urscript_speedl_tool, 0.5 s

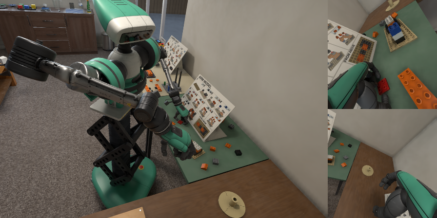R 93 493 406, 0 100 0, 100 0 -3, 50, tips 15 14 124, 24 79 125, 7 79 125, -10 41 66, -21 39 59. L 218 885 1015, 0 100 -1, -77 0 64, 27, tips 16 -17 107, 16 -76 108, 6 -44 75, -10 -40 66, -21 -39 60. Base. Camera 884, 7 60 79, 99 -11 0

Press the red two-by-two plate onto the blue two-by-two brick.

speedl(in_tool([0.000, 0.000, 0.000, 0.00, 0.00, 0.00]), a=5) # right
rq_move(122) # right
set_thumb([0.000, 0.000, 0.000]) # right
set_index([0.000, 0.000, 0.000]) # right
set_middle([0.000, 0.000, 0.000]) # right
set_ring([0.000, 0.000, 0.000]) # right
set_little([0.000, 0.000, 0.000]) # right
speedl(in_tool([0.000, 0.000, 0.008, 0.00, 0.00, 0.00]), a=5) # left
rq_move(182) # left
set_thumb([0.000, 0.000, 0.000]) # left
set_index([0.000, 0.000, 0.000]) # left
set_middle([0.000, 0.000, 0.000]) # left
set_ring([0.000, 0.000, 0.000]) # left
set_little([0.000, 0.000, 0.000]) # left
set_base([0.000, 0.000, 0.000])
